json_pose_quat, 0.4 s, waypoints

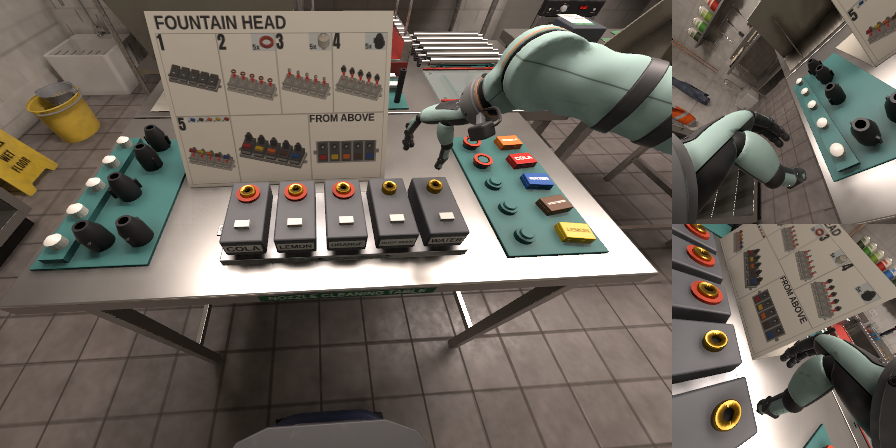R 607 -195 97, 0 0 -100, 81 59 0, 59, tips 13 3 105, 18 75 106, 3 75 105. L 462 483 142, 0 0 -100, -96 -26 0, 42, tips 12 -12 104, 18 -67 105, 4 -67 105. Base. Head -3 37. Camera 226 -4 404, 59 -5 -81, -6 -100 2
{"right": {"position": [0.607, -0.195, 0.097], "rotation": [0.000, 0.454, 0.891, 0.001], "gripper": 0.059, "thumb": [0.013, 0.003, 0.105], "index": [0.018, 0.075, 0.106], "middle": [0.003, 0.075, 0.105]}, "left": {"position": [0.462, 0.483, 0.142], "rotation": [0.000, -0.795, 0.607, -0.002], "gripper": 0.042, "thumb": [0.012, -0.012, 0.104], "index": [0.018, -0.067, 0.105], "middle": [0.004, -0.067, 0.105]}, "base": [0.000, 0.000, 0.000], "head": [-0.059, 0.648]}

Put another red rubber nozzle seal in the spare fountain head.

{"right": {"position": [0.664, -0.349, 0.084], "rotation": [0.001, 0.455, 0.891, 0.000], "thumb": [0.013, 0.004, 0.105], "index": [0.018, 0.074, 0.106]}, "left": {"position": [0.462, 0.482, 0.142], "rotation": [0.001, -0.795, 0.607, -0.001]}}
